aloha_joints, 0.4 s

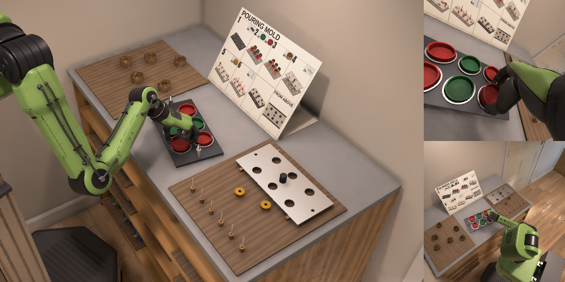R joints -7 29 120 -88 54, 418 -339 48, 0 0 -100, 72 -69 0, 53, tips 15 12 124, 24 79 125, 6 80 125, -10 43 56. Torso joints 788. Base. Camera -413 -1092 1120, 58 43 -69, 61 -79 1
[-0.125, 0.511, 2.102, -1.542, 0.939, 0.55, 0.015, 0.012, 0.124, 0.024, 0.079, 0.125, 0.006, 0.080, 0.125, -0.010, 0.043, 0.056, 0.788, 0.000, 0.000, 0.000]

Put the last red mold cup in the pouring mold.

[-0.140, 0.504, 2.071, -1.485, 0.921, 0.53, 0.015, 0.010, 0.124, 0.024, 0.080, 0.125, 0.006, 0.081, 0.125, -0.010, 0.042, 0.056, 0.788, 0.000, 0.000, 0.000]
